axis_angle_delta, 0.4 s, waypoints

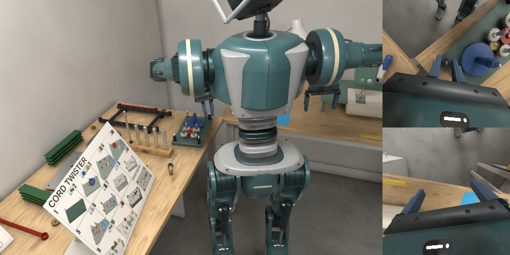R 273 -332 149, 0 0 -100, 0 100 0, 110. L 456 139 46, -35 -11 -93, -30 95 0, 24. Base. Camera -903 210 869, 84 2 -55, -3 -100 -7

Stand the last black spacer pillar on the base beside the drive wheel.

right position: 0.0 0.0 0.0
left position: 0.3 0.6 4.8; rotation: -0.01 0.00 1.00 0.1
base: -0.1 0.0 0.0
